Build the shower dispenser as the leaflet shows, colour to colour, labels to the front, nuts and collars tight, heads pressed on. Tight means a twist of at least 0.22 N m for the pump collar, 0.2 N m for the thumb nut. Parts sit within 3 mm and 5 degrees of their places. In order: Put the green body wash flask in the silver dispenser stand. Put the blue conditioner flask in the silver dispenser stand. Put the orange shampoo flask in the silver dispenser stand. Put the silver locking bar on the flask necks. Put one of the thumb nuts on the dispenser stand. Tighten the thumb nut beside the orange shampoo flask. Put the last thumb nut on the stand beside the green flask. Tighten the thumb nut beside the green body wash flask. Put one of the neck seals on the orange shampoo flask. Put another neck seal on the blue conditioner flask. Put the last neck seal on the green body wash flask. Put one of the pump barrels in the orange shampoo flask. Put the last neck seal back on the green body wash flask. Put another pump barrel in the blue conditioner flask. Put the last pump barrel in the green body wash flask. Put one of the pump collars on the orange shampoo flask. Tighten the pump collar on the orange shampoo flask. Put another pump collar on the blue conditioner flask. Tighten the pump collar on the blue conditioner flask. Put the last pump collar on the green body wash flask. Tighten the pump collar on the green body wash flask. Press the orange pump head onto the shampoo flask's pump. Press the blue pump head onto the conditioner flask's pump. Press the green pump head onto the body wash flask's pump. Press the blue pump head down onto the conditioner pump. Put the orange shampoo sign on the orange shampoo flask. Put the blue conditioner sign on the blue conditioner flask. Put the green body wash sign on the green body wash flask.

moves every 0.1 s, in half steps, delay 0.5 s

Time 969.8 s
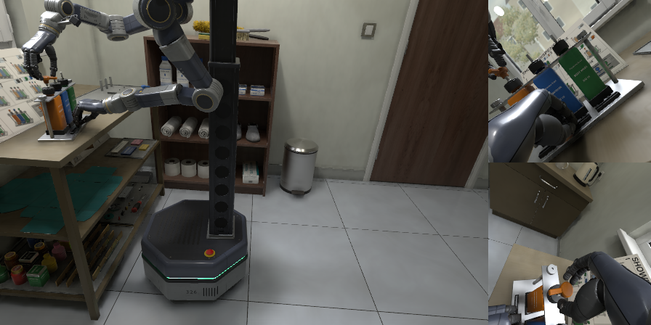C527 R330556511500600501457501410040t515519624i524574626m506575626r490542558l478540553e357522608 L343603528442581500581558500000t514452622i521445626m503449626r487453622l472451609e468565506

R504468538500508500500r500500502
R508484574500516500500r500500502e515498563
R512500595500524500500e527508584
R515512603500532500500e539520588
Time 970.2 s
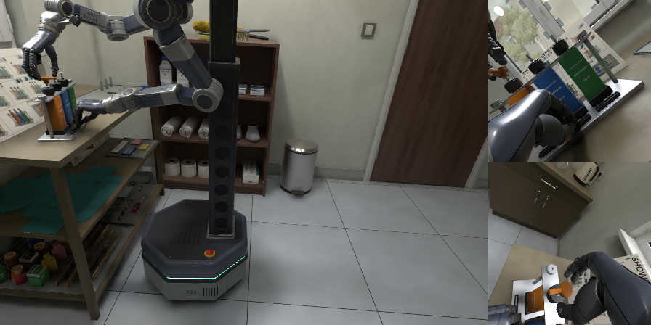C527 R330554511500600501457501410043t515518624i524576626m506576625r490541563l478540558e357521608 L343603528442581500581558500000t514452622i521445626m503449626r487453622l472451609e468565506

R515520603500534500500r500499501e547524582
R515522601502534498500e553524579 Lt502498500
R515524603502534498500e560526576
R515522605502536500500e568524573
